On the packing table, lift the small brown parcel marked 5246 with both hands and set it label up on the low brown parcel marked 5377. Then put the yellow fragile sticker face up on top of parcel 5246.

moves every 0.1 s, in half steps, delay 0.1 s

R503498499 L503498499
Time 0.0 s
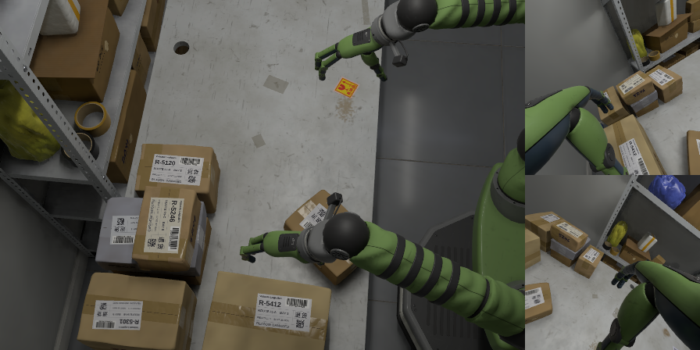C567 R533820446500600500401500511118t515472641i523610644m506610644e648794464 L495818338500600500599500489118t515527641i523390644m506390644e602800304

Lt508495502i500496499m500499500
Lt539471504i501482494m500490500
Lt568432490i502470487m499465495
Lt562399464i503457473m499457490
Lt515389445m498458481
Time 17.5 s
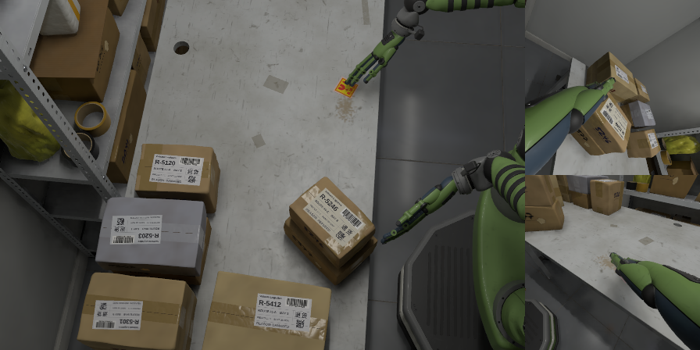C567 R572925509522591464403517482031t562622584i527662612m504674618e678861528 L557865396409519538529464589031t563378585i527338612m504326618e628791326

R493504496
R484510496
R480524496
R484532496
R490532497
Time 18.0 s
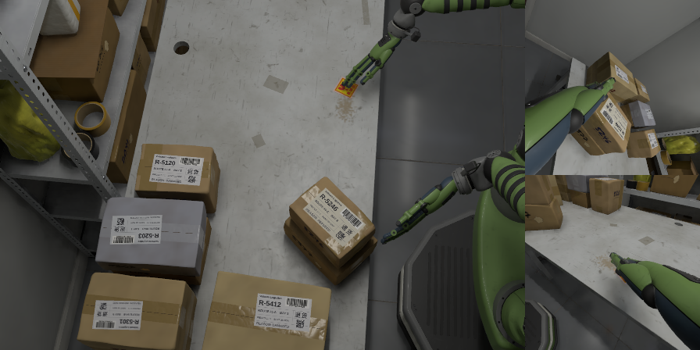C567 R570927508523591464403517482031t562622584i527662612m504674618e676862528 L557865396409519538529464589031t563378585i527338612m504326618e628791326

R496528498
R504516497
R511508492
R521502486
R529500479m499498503
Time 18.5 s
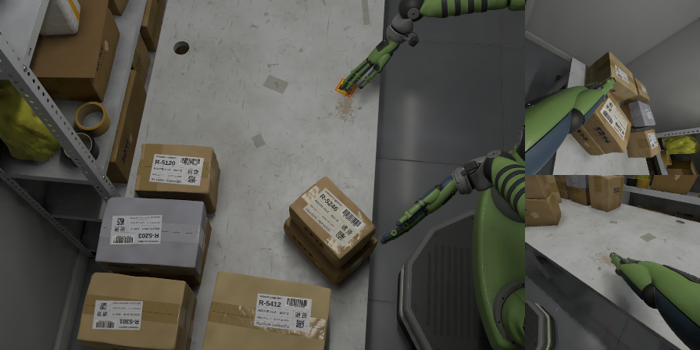C567 R570932508522591464403516482032t562622584i527662612m505676616e675864529 L557865396409519538529464589031t563378585i527338612m504326618e628791326

R540500471m499497504e536494492
R549498467m499496505
R555500464m499497503
R556500462m499497504
R557500460m499496504
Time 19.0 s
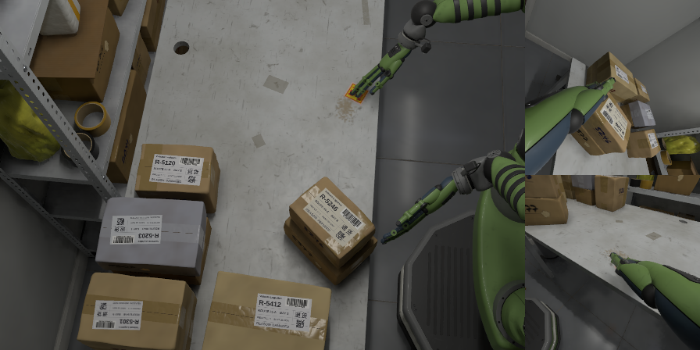C567 R578932502521591464403516482032t562622584i527662612m504676617e683862527 L557865396409519538529464589031t563378585i527338612m504326618e628791326

R556500462
R552498466
R543500470m500495505
R532500478e523498490
R522500484m500495505
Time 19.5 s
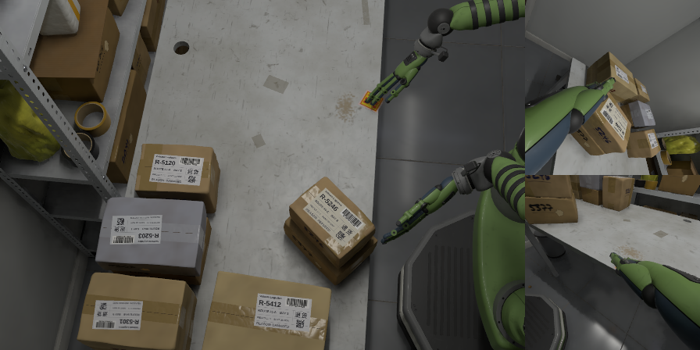C567 R589932495521591464403515482031t562622584i527662612m504674618e693858522 L557865396409519538529464589031t563378585i527338612m504326618e628791326

Rm499495506
Rm499494506
Rm499495506
hold
Rm499495506
Rm499496505
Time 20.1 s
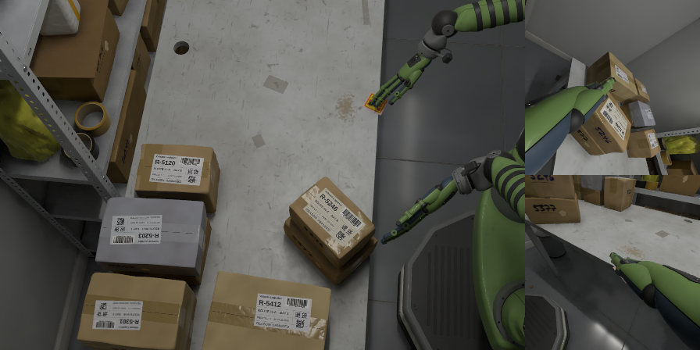C567 R590932494521591464403515482031t562622584i527662612m505673619e696859521 L557865396409519538529464589031t563378585i527338612m504326618e628791326

Lt504503501i500502503m500501501
Rm499496504 Lt524523513i499513513m500509508
Lt528560536i498525521m501529520
Lt501597553i497541525m502545522
Rm499497504 Lt446614545i498529516m502544515
Lt433588521i498524509m501533505
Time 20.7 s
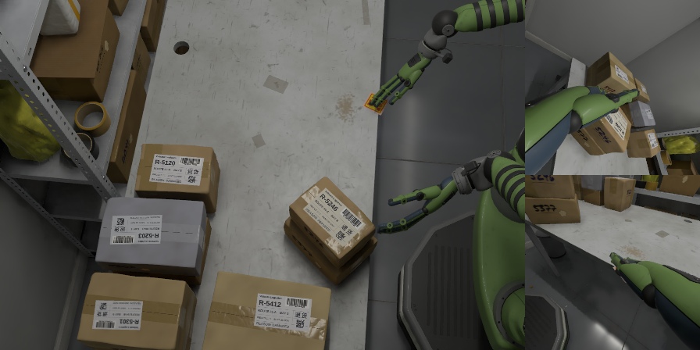C567 R591932494521591464403515482031t562622584i527662612m505673619e696859521 L557865396409519538529464589060t589437621i525366635m505357639e628791326

Rm498497504 Lt452548501
Rm498497503 Lt477521495
Rm498498502 Lt489508497
R499496497 L503502504503500499500t493503499i500501500m500501500
R492486498m498497503 L506510514505498498500
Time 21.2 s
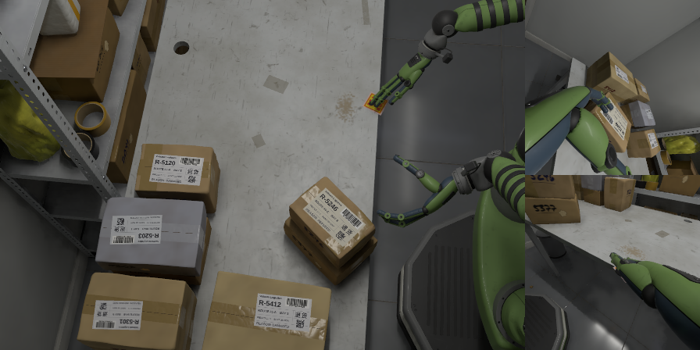C567 R591932494521591464403515482031t562622584i527662612m504674619e696859521 L557865396409519538529464589118t518527641i523389644m506390644e628791326

R485470503 L511524535510496494500
R476452515 L517540559517496489500t500496502i500503501m500501500
R476442537m501501499 L522556579524494485500t500499500i500502500m500502500
R480442568m502502497 L526566593530492482500t500497501i500505500m500505500
R485444596m501502497e485512510 L530574602533492481500t500494501m500505500
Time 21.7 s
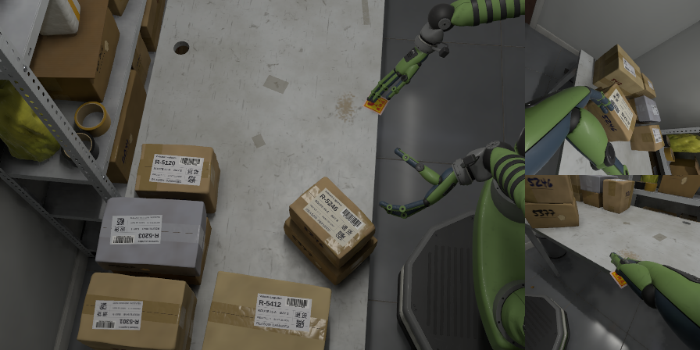C567 R587925496522591464403516482030t562622584i527662612m503671622e693856522 L559871405410521537525455586118t515525642i523392644m506391644e626793335

R489446612 L531576604534492479500t500493501i500504500m500505500
R491450611 L532576607534492479500t500491501i500505500m500505500
R492454605 L530576606534492479500t500494500m500505500
R495462586 L530576606534492479500t500495503i500505500m500505500
R496470563 L530576606535492480500t500496498i500505500m500505500
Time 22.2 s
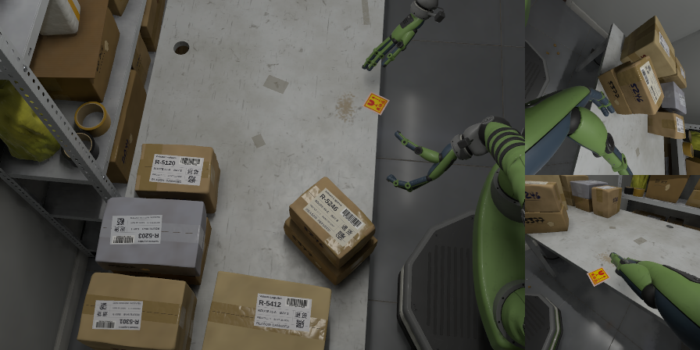C567 R585915518522591464403516482031t562622584i527662612m504673619e689858524 L566887427410525536511433573100t515515645i523400644m506399644e622800355

R498482538 L530576606535492480500t500496498i500505500m500505500
L532574607535494480500i500505500m500505500
L531574604533494481500i500505500m500505500
L529574604533494481500i500505500m500505500
L527574603533494481500t500493499i500505500m500505500
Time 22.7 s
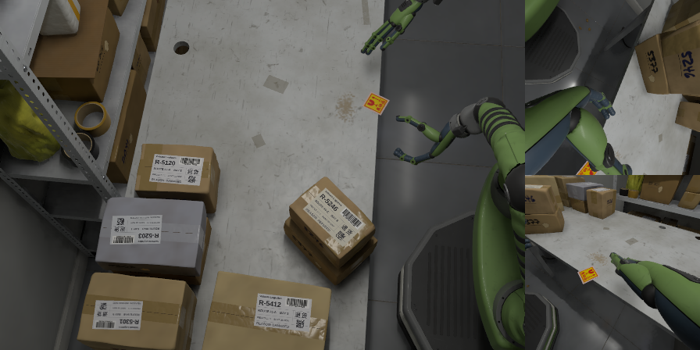C567 R584911527522591464403517482031t562622584i527662612m504673619e686858525 L572904451412529537496416555089t515512646i523407644m506407644e618810372

L526572602533494481500t500489500i500505500m500505500
L523570598531494480500t500491501i500505500m500505500
L520568594530494482500t500496500i500505500m500505500
L515566592529494484500t500495501i500505500m500505500
R501496498 L511564587529494484500t499495501i501505500m500505500e500564552
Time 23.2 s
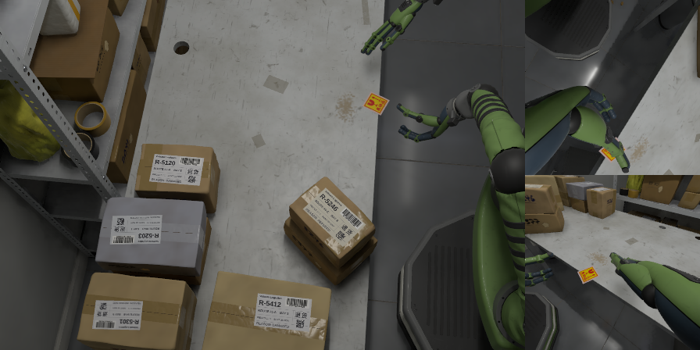C567 R584911527522591464403517482031t562622584i527662612m504673619e686858525 L577920472414532539481408534071t515501645i523416644m506415644e616824386

L498560580525496486500t499495501i501505500m500505500
L481552567522496489500i500505500m500505500
L466540548515498492500t500497501i500502500m500501500
L459526526t500499500i500502500m500502500
L467512512t500498500i500502500
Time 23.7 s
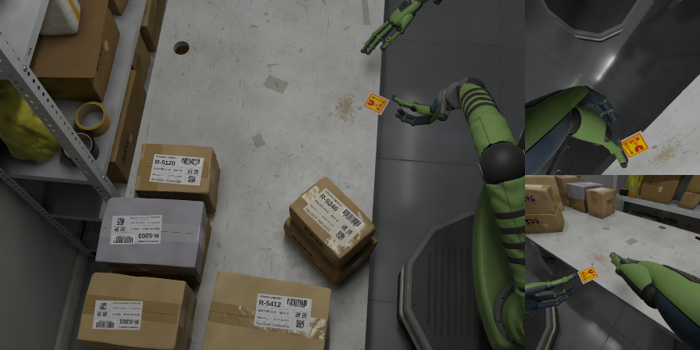C567 R584911527522591464403517482031t562622584i527662612m504673619e686858525 L576932489415534540470406517058t515495646i523423644m506422644e615837395

Lt500500499i500501500
hold
Lt500501500
hold
hold
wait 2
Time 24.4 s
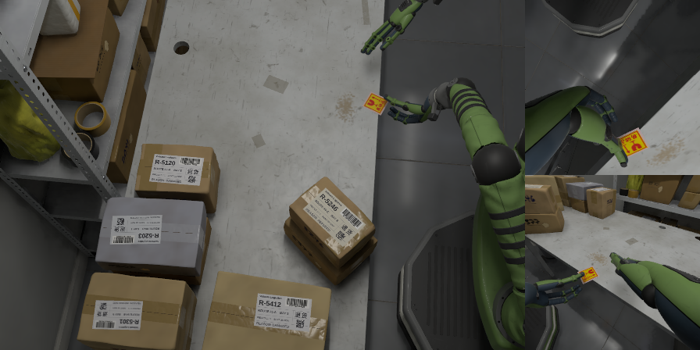C567 R584911527522591464403517482031t562622584i527662612m504673619e686858525 L572934491416534541470406515056t515495646i523424644m506424644e612839396

L500498496
hold
L500496496
hold
hold
hold
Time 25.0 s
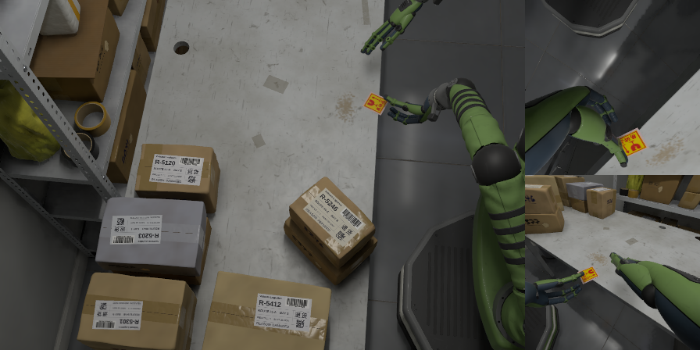C567 R584911527522591464403517482031t562622584i527662612m504673619e686858525 L572934490416534541470406515056t515495646i523424644m506424644e612839395

L495498502t500498500i500503500m500503500
L486498504i500502500m500501500
L480498508t500494501i499504499m500502499
L480500508t500496500i500504500m500504500
L486500506t500498500i500502500m500501500
Lt500495501i500504500m500502500
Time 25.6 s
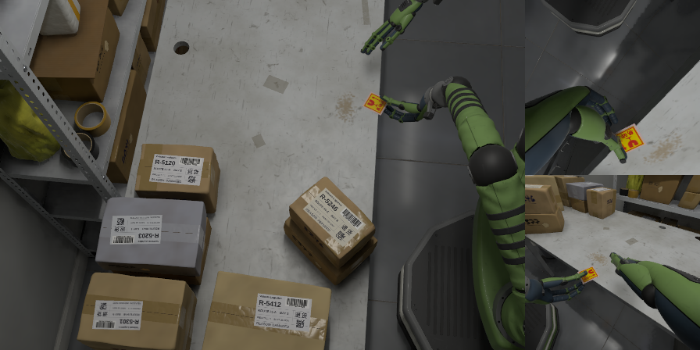C567 R584911527522591464403517482031t562622584i527662612m504673619e686858525 L568934492416534541469406515047t515490646i523429644m506428643e611840396

L498498499t500499500i500501500m501500500
Lt500496501i500502500m500502500
Lt500499499i500502500
Lt500494500i500507500m500507500
Lt500489500i500512500m500512500
Lt500489500m500512500
